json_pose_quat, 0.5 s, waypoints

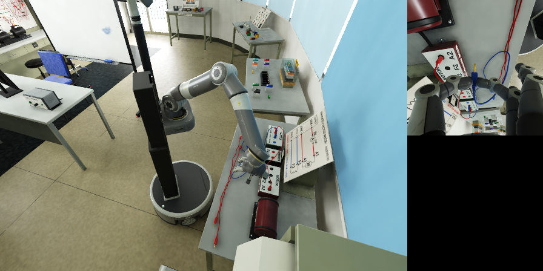R 393 -472 159, 20 26 -94, -71 71 4, 6, tips 0 -18 157, 30 95 176, 0 12 159, -30 94 176. Base. Camera -4 -1007 1062, 16 70 -70, 97 -25 -3
{"arm": {"position": [0.393, -0.472, 0.159], "rotation": [0.146, -0.374, 0.912, 0.083], "gripper": 0.006, "thumb": [0.000, -0.018, 0.157], "index": [0.030, 0.095, 0.176], "middle": [0.000, 0.012, 0.159], "ring": [-0.030, 0.094, 0.176]}, "base": [0.000, 0.000, 0.000]}

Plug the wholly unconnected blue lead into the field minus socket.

{"arm": {"position": [0.532, -0.339, 0.165], "rotation": [0.343, -0.261, 0.895, 0.112], "gripper": 0.000, "thumb": [0.000, -0.005, 0.150], "middle": [0.000, -0.008, 0.146]}}
